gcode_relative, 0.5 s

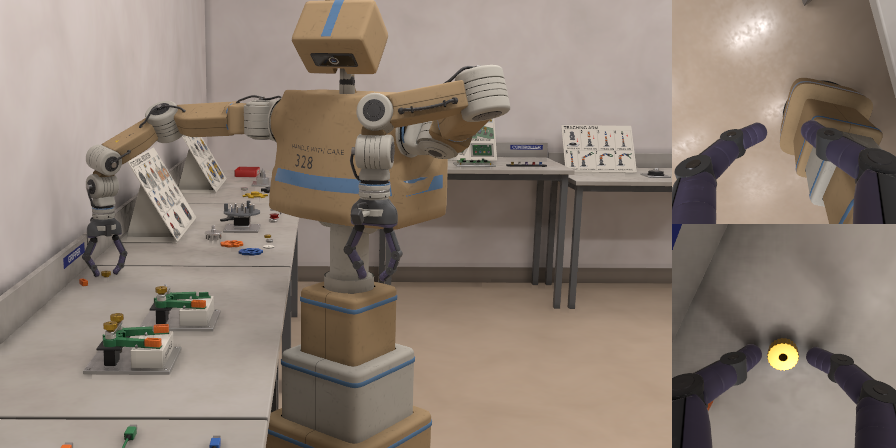R 292 -622 18, 0 0 -100, -96 29 0, 36, tips 0 -26 146, 0 26 146. L 350 339 190, -1 0 -100, 27 -96 0, 27, tips 0 22 146, 0 -22 146. Base. Camera 1618 1303 602, -75 -63 -20, -64 77 1

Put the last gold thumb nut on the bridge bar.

T1 G91 G1 X0.1 Y0.1 Z-1.0 A0.1 B0.1 C0.3 S20.5
T1 M100 (thumb) 0.0 6.4 0.0
T1 M100 (index) 0.0 -6.0 0.0
T2 G91 G1 X0.0 Y0.0 Z0.0 A0.0 B0.0 C0.0 S27.7
